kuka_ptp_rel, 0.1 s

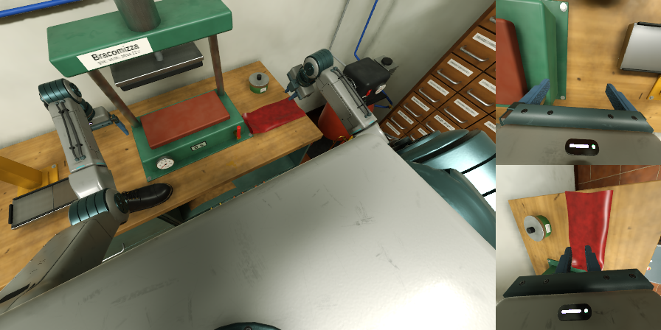R joints 11 42 101 41 -84 -85, 583 -479 1020, 42 2 -91, -90 -4 -42, 25. L joints 44 0 63 0 -107 0, 724 238 1003, 0 0 -100, 0 100 0, 110. Torso joints 905. Camera 110 -33 1596, 40 -21 -89, -46 -89 0

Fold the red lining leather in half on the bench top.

R: PTP_REL {A1 -0.08, A2 0.11, A3 0.02, A4 0.11, A5 0.10, A6 0.04}
L: PTP_REL {A1 -0.05, A2 -0.04, A3 0.14, A4 -0.06, A5 -0.07, A6 0.01}
